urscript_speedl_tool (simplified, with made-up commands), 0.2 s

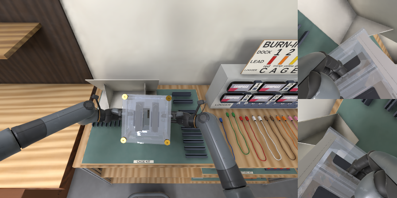R 79 607 374, -100 0 7, 4 82 57, 25, tips 14 28 122, 26 72 124, 6 68 124, -15 76 121. L -93 609 385, 100 -1 -7, -5 -82 -57, 25, tips 13 -29 122, 26 -73 124, 6 -69 124, -15 -79 121. Base. Head -1 52. Camera 815, 0 79 62, 100 0 0

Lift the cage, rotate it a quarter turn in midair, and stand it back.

right: speedl(in_tool([0.005, -0.017, -0.003, -0.03, 0.06, -0.65]), a=5)
right: rq_move(227)
right: set_thumb([0.000, 0.000, 0.000])
right: set_index([0.000, 0.000, 0.000])
right: set_middle([0.000, 0.000, 0.000])
right: set_ring([0.000, 0.000, 0.000])
left: speedl(in_tool([0.011, 0.014, 0.000, -0.02, -0.03, 0.68]), a=5)
left: rq_move(227)
left: set_thumb([0.000, 0.000, 0.000])
left: set_index([0.000, 0.000, 0.000])
left: set_middle([0.000, 0.000, 0.000])
left: set_ring([0.000, 0.000, 0.000])
set_base([0.000, 0.000, 0.00])
set_head([0.00, 0.00])
